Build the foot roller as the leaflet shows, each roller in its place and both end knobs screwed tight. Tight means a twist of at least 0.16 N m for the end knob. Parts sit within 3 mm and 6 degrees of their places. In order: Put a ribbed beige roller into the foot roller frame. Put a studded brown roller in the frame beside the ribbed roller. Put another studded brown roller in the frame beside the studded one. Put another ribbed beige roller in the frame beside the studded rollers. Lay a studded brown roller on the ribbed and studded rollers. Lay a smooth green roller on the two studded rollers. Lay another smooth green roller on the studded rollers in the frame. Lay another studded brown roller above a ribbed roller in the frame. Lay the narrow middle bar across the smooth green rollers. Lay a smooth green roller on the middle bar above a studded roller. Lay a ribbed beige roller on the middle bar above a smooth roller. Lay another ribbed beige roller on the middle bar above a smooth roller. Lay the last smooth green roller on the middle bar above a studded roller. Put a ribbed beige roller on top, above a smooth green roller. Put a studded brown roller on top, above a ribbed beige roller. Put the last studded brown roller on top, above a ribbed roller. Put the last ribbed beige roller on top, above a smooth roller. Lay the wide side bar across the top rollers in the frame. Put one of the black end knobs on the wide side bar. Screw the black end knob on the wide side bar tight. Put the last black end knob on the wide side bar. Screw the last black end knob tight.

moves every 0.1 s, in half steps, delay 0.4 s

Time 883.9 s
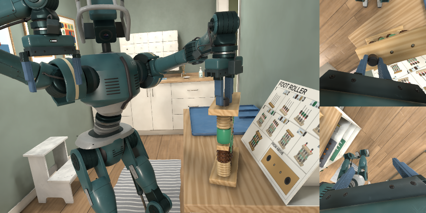C515 R430520390500600498434499425110e358484396 L543541402500600501580499560029e535505474

hold
hold
hold
hold
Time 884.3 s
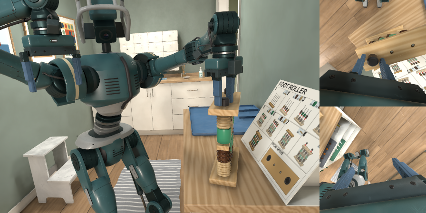C515 R430520390500600498434499425110e358484396 L543541402500600501580499560045e535505474

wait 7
L500500500500486500500
L500500500500462500500
L500500500500444500500
L500500500500436500500
L500500500500436500500
L500500500500436500500
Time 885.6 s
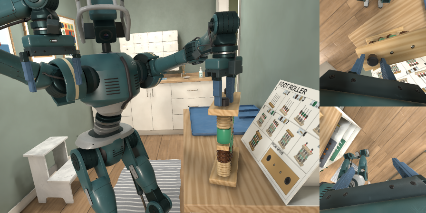C515 R430520390500600498434499425110e358484396 L543541402500600501572499569045e535505474

L500500500500436500500
L500500500500436500500
L500500500500436500500
L500500500500436500500
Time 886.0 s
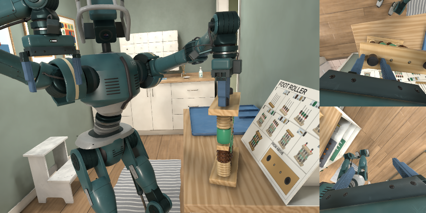C515 R430520390500600498434499425110e358484396 L543541402499600501539499592045e535505474

L500500500500438500500
L500500500500436500500
L500500500500436500500
L500500500500436500500
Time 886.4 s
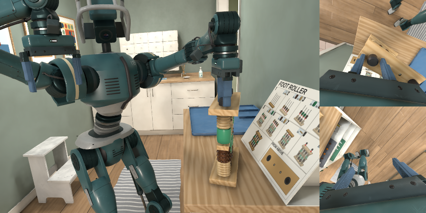C515 R430520390500600498434499425110e358484396 L543541402499600501493499600045e535505474

L500500500500436500500
L500500500500436500500
L500500500500436500500
L500500500500436500500
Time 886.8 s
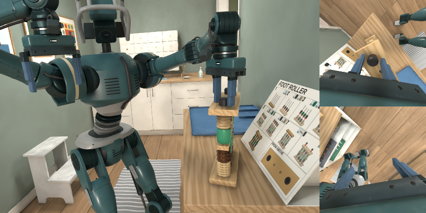C515 R430520390500600498434499425110e358484396 L543541401499600500450499586045e535504474

L498500499500436500500
L498500499500436500500
L500500500500436500500
L500500500500436500500
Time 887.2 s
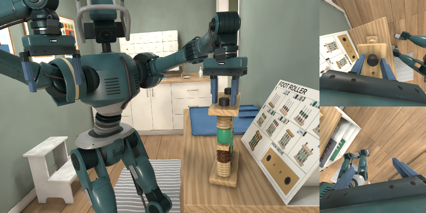C515 R430520390500600498434499425110e358484396 L544541401499600500416499554045e535504474

L500500500500436500500
L500500500500436500500
L500500500500436500500
L500500500500436500500
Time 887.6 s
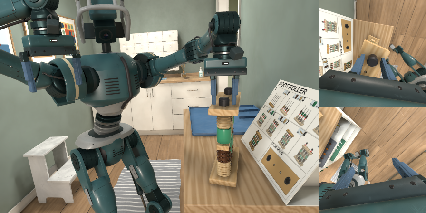C515 R430520390500600498434499425110e358484396 L544541401499600499401499511045e535504475

L499500502500436500500
L500500500500450500500
L500500500500474500500
hold
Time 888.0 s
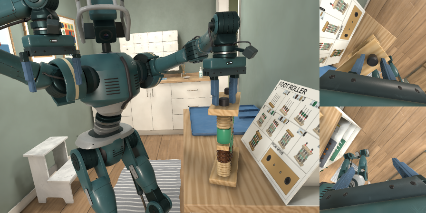C515 R430520390500600498434499425110e358484396 L544541402499600499406499465045e535504475

hold
hold
hold
L501500498
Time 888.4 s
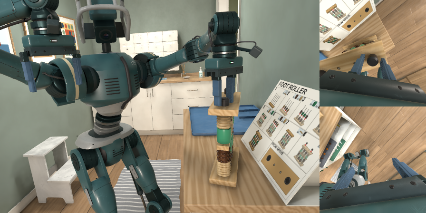C515 R430520390500600498434499425110e358484396 L544541402500600498420499440045e536503476

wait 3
L500500500500500500496
hold
L500500500500500500496
hold
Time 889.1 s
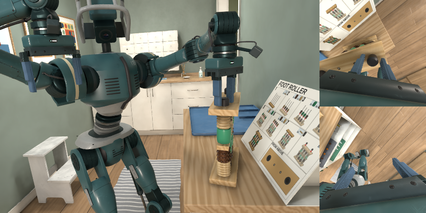C515 R430520390500600498434499425110e358484396 L544541402500600498420499440045e535503475

L500500500500500500496
hold
L500500500500500500496
hold
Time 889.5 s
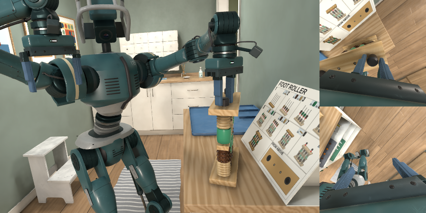C515 R430520390500600498434499425110e358484396 L544541402500600498420499440037e535503475

L500500500500500500496
hold
hold
hold
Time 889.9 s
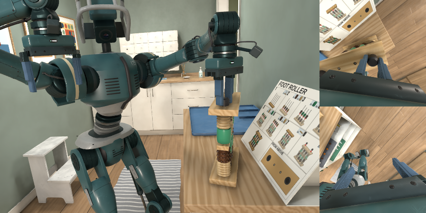C515 R430520390500600498434499425110e358484396 L544541402500600499420499440030e535503475

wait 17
L498500499500518500500
L498500499500550500500
L498500499500574500500
L497500500500582500500
L499500502500582500500
L499500502500584500500
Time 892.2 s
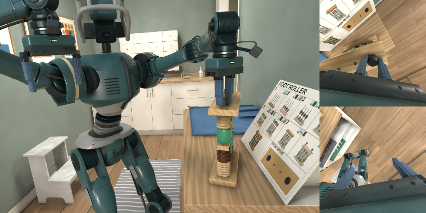C515 R430520390500600498434499425110e358484396 L544541402500600499415499447029e535503475

L500500500500584500500
L500500500500582500500
L500500500500582500500
L499500502500584500500
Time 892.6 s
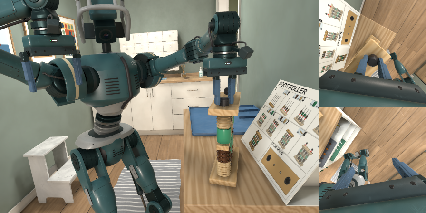C515 R430520390500600498434499425110e358484396 L544541401499600499400499503029e535504475

L499500502500584500500
L499500502500584500500
L500500500500582500500
L500500500500582500500
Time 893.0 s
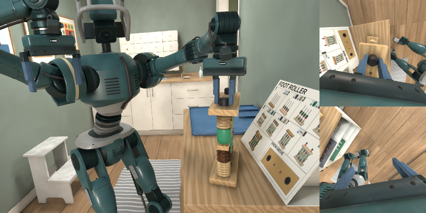C515 R430520390500600498434499425110e358484396 L543541401499600500415499552029e535504474

L500500500500582500500
L500500500500582500500
L500500500500584500500
L500500500500584500500
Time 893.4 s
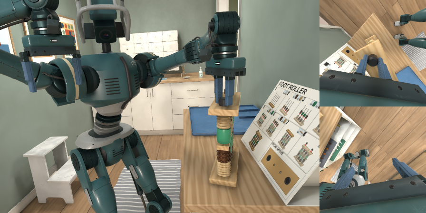C515 R430520390500600498434499425110e358484396 L543541401499600500460499592029e535505474

L500500500500582500500
L500500500500582500500
L500500500500582500500
L500500500500566500500
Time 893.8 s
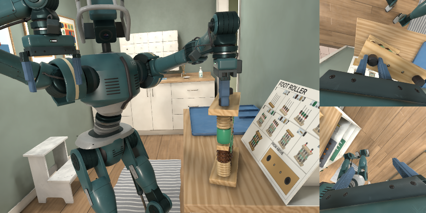C515 R430520390500600498434499425110e358484396 L543541402499600501518499598029e535505474

L500500500500532500500
hold
hold
L500500500500500500516
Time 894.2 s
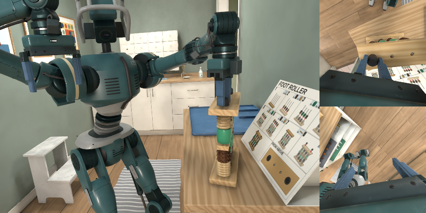C515 R430520390500600498434499425110e358484396 L543541402500600501575499566029e535505474

hold
hold
hold
hold
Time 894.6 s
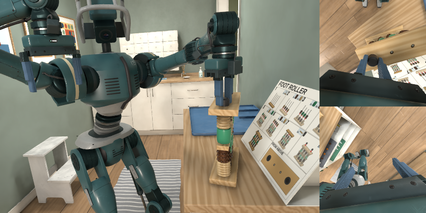C515 R430520390500600498434499425110e358484396 L543541402500600501580499560029e535505474

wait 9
L500500500500486500500
L500500500500462500500
L500500500500442500500
L500500500500436500500
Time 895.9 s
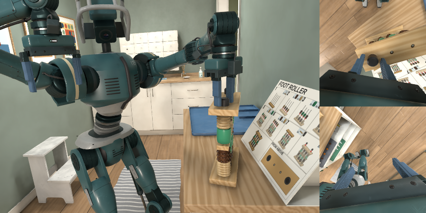C515 R430520390500600498434499425110e358484396 L543541402500600501580499560045e535505474

L500500500500436500500
L500500500500436500500
L500500500500436500500
L498500499500436500500
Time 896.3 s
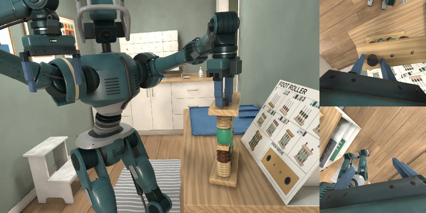C515 R430520390500600498434499425110e358484396 L543541402500600502559499581045e535505474

L498500499500436500500
L500500500500438500500
L502500501500438500500
L502500501500436500500
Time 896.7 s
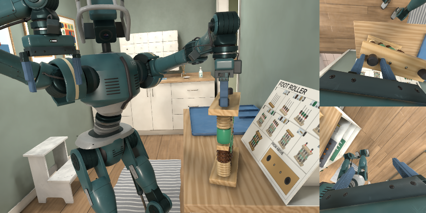C515 R430520390500600498434499425110e358484396 L543541402499600501516499599045e535505474

L500500500500436500500
L500500500500436500500
L500500500500436500500
L500500500500436500500
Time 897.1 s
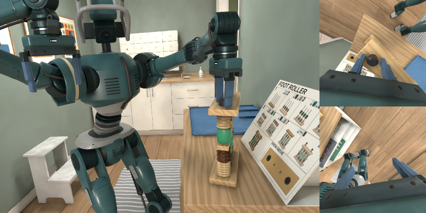C515 R430520390500600498434499425110e358484396 L543541402499600501471499596045e535505474

L500500500500434500500
L501500498500436500500
L500500497500436500500
L498500499500436500500
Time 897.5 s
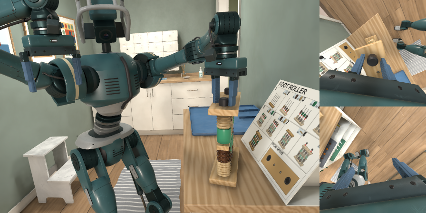C515 R430520390500600498434499425110e358484396 L543541402498600500431499572045e535505474

L499498502500436500500
L500498500500438500500
L500500500500436500500
L498502499500436500500
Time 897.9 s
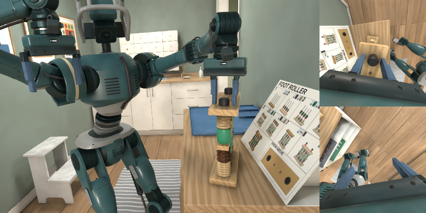C515 R430520390500600498434499425110e358484396 L544541401498600500406498533045e535504474

L500500500500436500500
L500500500500436500500
L500500500500436500500
L500500500500450500500
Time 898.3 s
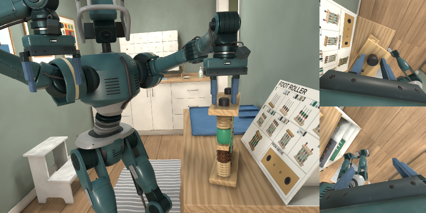C515 R430520390500600498434499425110e358484396 L544541401499600499401498487045e535504475

L500500500500476500500
hold
hold
hold
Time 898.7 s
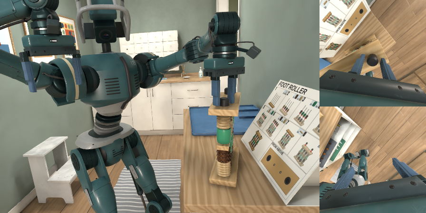C515 R430520390500600498434499425110e358484396 L544541402499600498417498445045e536504475

hold
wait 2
L502500501500500500496
hold
L500500500500500500496
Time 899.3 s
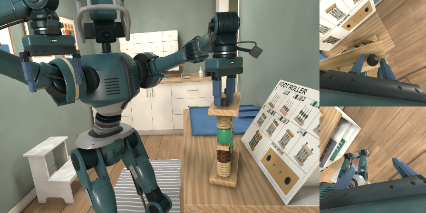C515 R430520390500600498434499425110e358484396 L544541402499600498420498440045e536504475

hold
L500500500500500500496
hold
L500500500500500500496
hold
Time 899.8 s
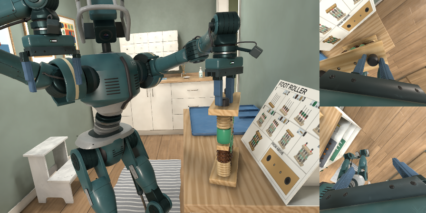C515 R430520390500600498434499425110e358484396 L544541402499600498420498440037e536504476

L500500500500500500496
hold
hold
hold
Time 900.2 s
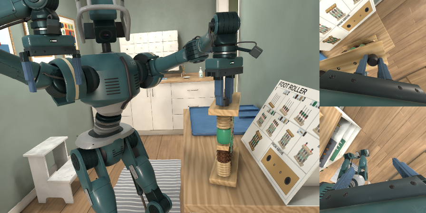C515 R430520390500600498434499425110e358484396 L544541402499600498420498440030e536504476

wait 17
L500500500500518500500
L500500500500550500500
L500500500500574500500
L500500500500580500500
L500500500500582500500
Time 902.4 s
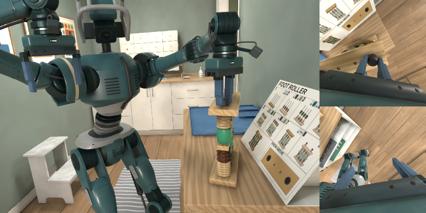C515 R430520390500600498434499425110e358484396 L544541402499600498418498443029e536504476

L500500500500582500500
L500500500500582500500
L500500500500582500500
L501500498500584500500
